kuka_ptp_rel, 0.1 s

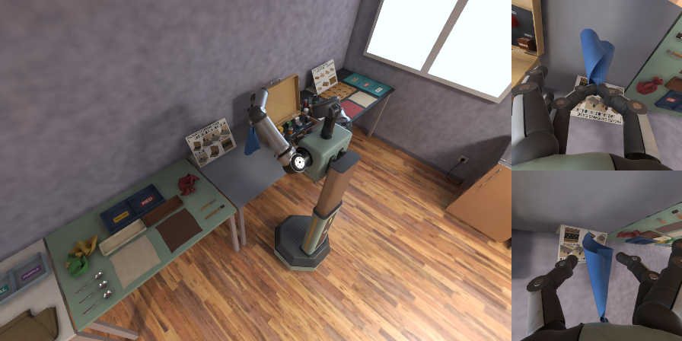R joints 62 55 -104 135 3 -49 -19, 464 -40 262, 64 51 -58, -62 78 0, 58, tips 0 -39 145, 23 102 129, 0 37 146, -23 103 129. L joints 130 10 -122 80 -72 34 80, 616 86 488, 13 4 -99, -25 97 0, 0, tips 0 8 143, 23 -77 145, 0 -4 144, -23 -77 145. Torso joints 890. Base. Camera -470 998 1618, 49 -42 -76, -66 -75 -1

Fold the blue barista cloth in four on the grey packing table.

R: GRIP(58.8)
